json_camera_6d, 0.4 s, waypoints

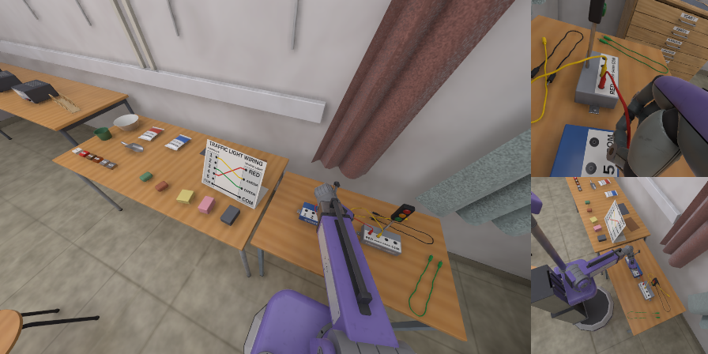R 388 200 885, 23 44 87, 73 51 -45, 0, tips 17 40 104, 20 50 101, 7 32 76, -8 28 69, -16 30 60. Base. Head 23 49. Camera 926, 0 -66 -75
{"arm": {"position": [0.388, 0.200, 0.885], "rotation": [0.641, -0.740, 0.203, 0.733, 0.511, -0.449], "gripper": 0.000, "thumb": [0.017, 0.040, 0.104], "index": [0.020, 0.050, 0.101], "middle": [0.007, 0.032, 0.076], "ring": [-0.008, 0.028, 0.069], "little": [-0.016, 0.030, 0.060]}, "base": [0.000, 0.000, 0.000], "head": [0.401, 0.849]}

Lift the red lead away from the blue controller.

{"arm": {"position": [0.381, 0.144, 0.859], "rotation": [0.640, -0.742, 0.201, 0.733, 0.510, -0.450], "gripper": 0.000, "thumb": [0.018, 0.044, 0.102], "index": [0.021, 0.047, 0.099], "middle": [0.007, 0.032, 0.073], "ring": [-0.008, 0.028, 0.066], "little": [-0.016, 0.031, 0.059]}, "base": [0.000, 0.000, 0.000], "head": [0.399, 0.849]}
